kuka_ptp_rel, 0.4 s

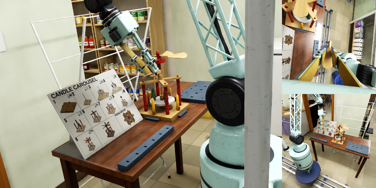R joints 23 15 121 -18 71 89, 387 -259 310, -50 -10 -86, -85 24 47, 29. Torso joints 25. Base. Camera -14 801 579, 37 -87 -31, -93 -36 -11

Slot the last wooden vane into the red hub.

PTP_REL {A1 1.80, A2 -3.70, A3 1.20, A4 -7.86, A5 -2.75, A6 -13.91}
GRIP(1.4)
